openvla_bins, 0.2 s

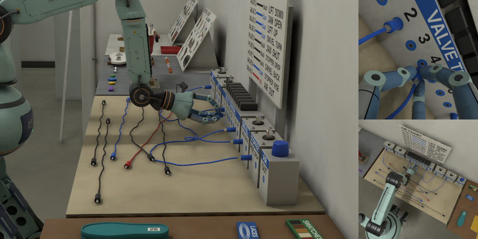R 118 -16 1907, 94 26 20, 26 -21 -94, 7, tips 0 -11 145, 9 5 144, -10 7 145. Base. Camera 1344, 2 -96 -28

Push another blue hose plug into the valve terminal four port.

130 129 128 127 130 128 17 128 128 128 128 128 128 128 128 128 128 128 128
